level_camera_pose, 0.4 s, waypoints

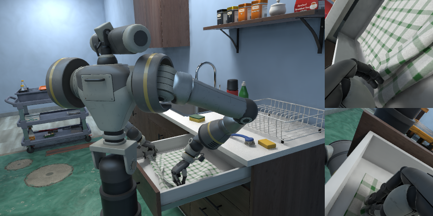R 45 622 973, 4 98 -17, -97 0 -23, 0, tips 12 30 105, 20 39 104, 5 38 105, -8 36 47, -18 35 43. L -114 643 1334, -7 98 16, -91 1 -41, 43, tips 12 -12 104, 20 -67 105, 5 -68 105, -9 -34 56, -18 -33 50. Camera 1425, -1 25 97, 100 6 0
R511656493504598483403500477000t500500500i500500500m500500500r500500500l500500500 L471661584493598516409501459043t500500500i500500500m500500500r500500500l500500500

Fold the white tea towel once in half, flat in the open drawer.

R511656493504598483403500478000t503528488i495489495m498489493l501499501 L472661583493598516409501459039t500496500i500503500m500503500
